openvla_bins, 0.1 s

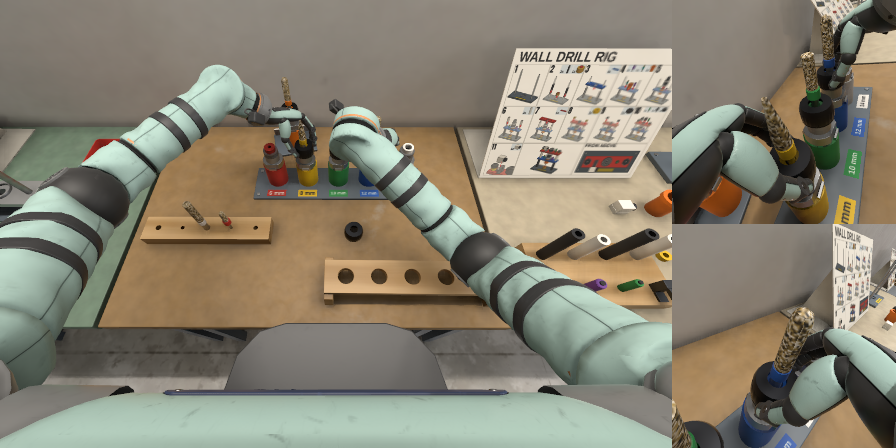R 90 -179 636, -16 4 99, 94 -30 16, 38, tips 13 13 105, 20 64 105, 5 64 105. L -75 -183 638, 34 71 62, -68 64 -36, 38, tips 14 -12 105, 21 -62 105, 5 -63 105. Base. Head 0 56. Camera 1395, 0 -49 -87

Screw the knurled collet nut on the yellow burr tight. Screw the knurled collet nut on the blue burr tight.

128 128 128 128 128 127 74 127 125 128 128 129 128 128 129 128 128 128 128 128 128 127 72 128 131 129 128 127 128 128 127 128 128 128 128 128 128
